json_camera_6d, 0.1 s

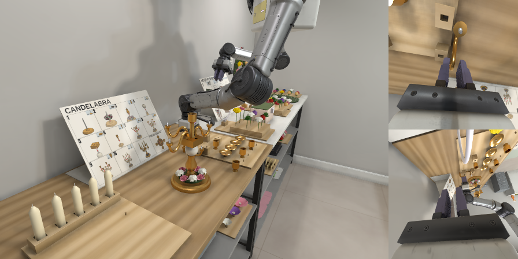R 134 -290 1303, -31 93 -18, 85 19 -48, 15. L -23 48 1043, -2 94 35, -49 30 -82, 18. Base. Camera 473, 2 -94 -34
{"right": {"position": [0.134, -0.290, 1.303], "rotation": [0.415, 0.304, 0.858, 0.854, 0.194, -0.482], "gripper": 0.015}, "left": {"position": [-0.023, 0.048, 1.043], "rotation": [0.874, 0.186, -0.450, -0.486, 0.297, -0.822], "gripper": 0.018}, "base": [0.000, 0.000, 0.000]}

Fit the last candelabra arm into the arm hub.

{"right": {"position": [0.134, -0.290, 1.303], "rotation": [0.415, 0.304, 0.858, 0.854, 0.195, -0.482], "gripper": 0.015}, "left": {"position": [-0.023, 0.053, 1.046], "rotation": [0.878, 0.178, -0.444, -0.479, 0.292, -0.828], "gripper": 0.018}, "base": [0.000, 0.000, 0.000]}
